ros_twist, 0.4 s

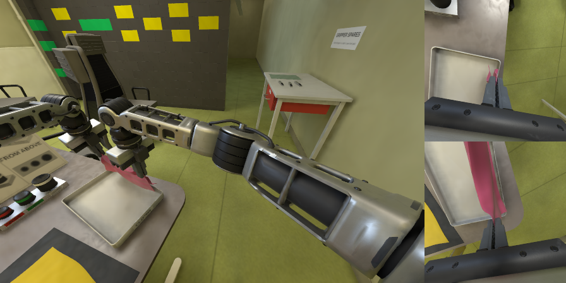R 499 101 145, 2 1 -100, 72 -69 0, 3. L 653 263 145, 23 1 -97, 70 -70 16, 3. Base. Camera 124 -25 497, 78 -23 -58, -28 -96 0

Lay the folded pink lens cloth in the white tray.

right_twist: {linear: {x: -0.079, y: 0.077, z: -0.155}, angular: {x: 0.10, y: -0.10, z: -0.01}}
right_gripper: {position: 0.000}
left_twist: {linear: {x: -0.069, y: 0.076, z: -0.154}, angular: {x: 0.00, y: 0.28, z: 0.01}}
left_gripper: {position: 0.002}
cmd_vel: {linear: {x: 0.000, y: 0.000}, angular: {z: 0.000}}
